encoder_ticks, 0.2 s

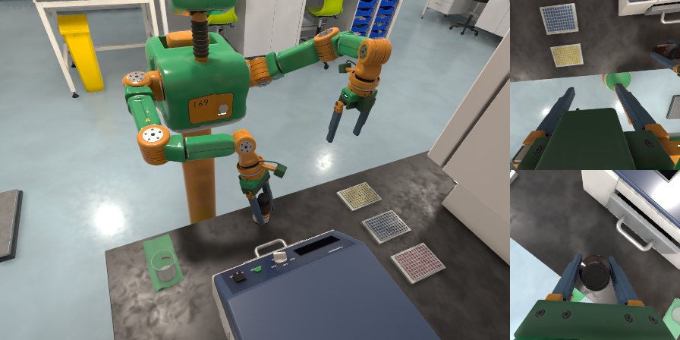R joints 84 7 -87 86 -113 76 47, 425 58 78, 32 21 -93, 56 -83 1, 49. L joints 140 47 -126 68 119 -106 15, 378 300 261, -1 0 -100, 0 -100 0, 80. Torso joints 873. Camera 846 -217 735, -63 34 -70, 41 91 7
2999,2122,1054,3024,763,2912,2579,49,3639,2578,617,2826,3396,846,2221,80,873

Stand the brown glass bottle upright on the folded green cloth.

2999,2191,1054,3110,754,2929,2629,41,3641,2578,617,2830,3397,846,2224,80,873
